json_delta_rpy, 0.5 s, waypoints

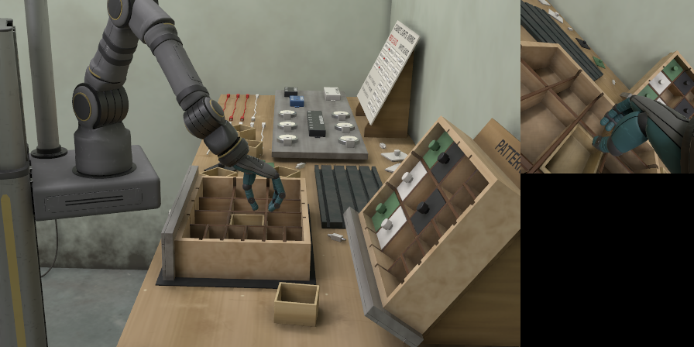R 334 -367 86, 5 1 -100, 94 -33 5, 20, tips 13 23 104, 17 56 105, 4 55 105. Base. Camera -85 -1601 593, 30 90 -32, 95 -31 1

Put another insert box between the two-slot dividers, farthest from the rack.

{"arm": {"position": {"x": 5.2, "y": 11.3, "z": 22.8}, "rotation": {"roll": -0.4, "pitch": 0.3, "yaw": 4.2}, "grip": 0.25, "thumb": {"thumb_x": -0.1, "thumb_y": 0.2, "thumb_z": 0.0}, "index": {"index_x": 0.0, "index_y": -0.2, "index_z": 0.1}, "middle": {"middle_x": 0.0, "middle_y": 0.4, "middle_z": 0.0}}}
